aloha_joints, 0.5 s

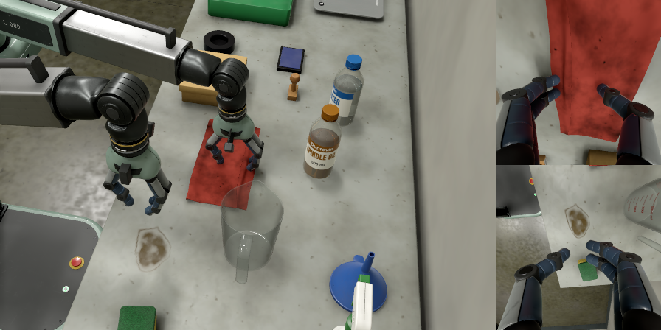R joints 9 107 139 0 -106 -8, 582 -258 182, 2 0 -100, 100 -3 2, 24, tips 0 -21 145, 12 20 146, -12 20 147. L joints -13 90 242 -1 -86 13, 715 16 24, 9 0 -100, -100 1 -9, 55, tips 0 37 145, 12 -35 146, -12 -36 146. Torso joints 653. Camera 824 -842 991, -6 66 -75, 99 16 6
[-0.235, 1.579, 0.242, -0.022, -1.495, 0.229, 0.43, 0.000, 0.037, 0.145, 0.012, -0.035, 0.146, -0.012, -0.036, 0.146, 0.163, 1.869, 0.139, 0.000, -1.853, -0.133, 0.19, 0.000, -0.021, 0.145, 0.012, 0.020, 0.146, -0.012, 0.020, 0.147, 0.653]

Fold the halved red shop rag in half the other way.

[-0.230, 1.589, 0.270, 0.004, -1.604, 0.223, 0.31, 0.000, 0.028, 0.145, 0.012, -0.028, 0.146, -0.012, -0.027, 0.146, 0.163, 1.870, 0.139, 0.000, -1.853, -0.133, 0.19, 0.000, -0.021, 0.145, 0.012, 0.020, 0.146, -0.012, 0.020, 0.146, 0.653]
